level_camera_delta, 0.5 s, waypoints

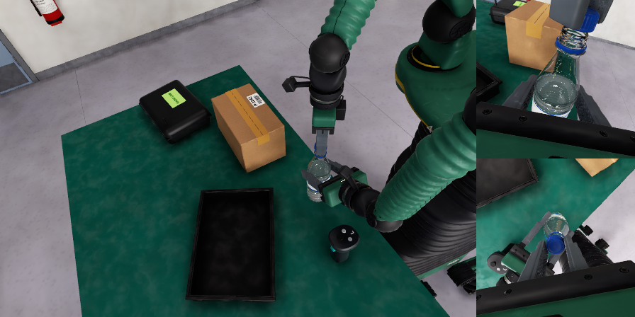R 120 633 536, 0 100 0, 20 0 98, 30. L 117 749 544, -39 43 82, 90 0 43, 64. Camera 1696, -11 77 63, 99 14 0

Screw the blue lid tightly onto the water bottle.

R501512500500500500470 L500501500500500500492
